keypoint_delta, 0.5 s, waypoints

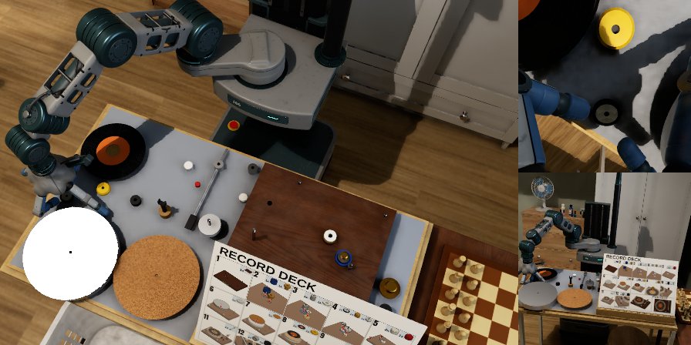R -487 1268 574, 0 100 0, -45 0 -89, 47, tips 0 -33 128, 124 0 138, 0 33 128, -124 0 138. Base. Camera 2053, 1 89 45, 100 -1 0

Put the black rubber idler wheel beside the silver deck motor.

R500525500502499504498499496t500500500i501500499m500500500r499500499 B500500500
